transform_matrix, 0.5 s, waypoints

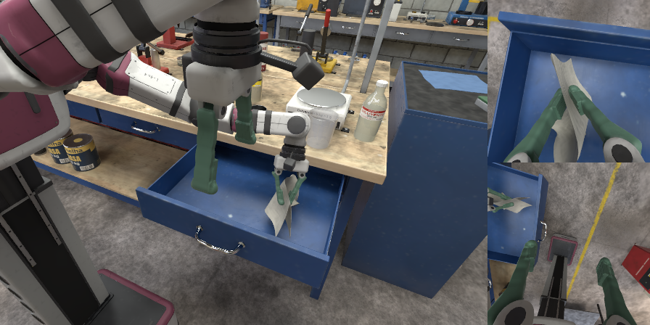R 526 37 1180, 0 0 -100, 0 -100 0, 100. L 550 336 849, 8 -45 -89, -92 -37 10, 3. Camera 655 -215 1379, -31 74 -59, 91 41 3
right matrix: 1.000 0.001 0.000 0.526 0.001 -1.000 -0.001 0.037 0.000 0.001 -1.000 1.180; gripper: 0.100
left matrix: 0.372 -0.925 0.077 0.550 -0.815 -0.365 -0.450 0.336 0.445 0.105 -0.889 0.849; gripper: 0.003

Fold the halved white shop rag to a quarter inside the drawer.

right matrix: 1.000 0.000 0.000 0.526 0.000 -1.000 0.000 0.037 0.000 0.000 -1.000 1.180
left matrix: 0.394 -0.918 0.041 0.551 -0.803 -0.365 -0.470 0.341 0.447 0.152 -0.882 0.868; gripper: 0.000
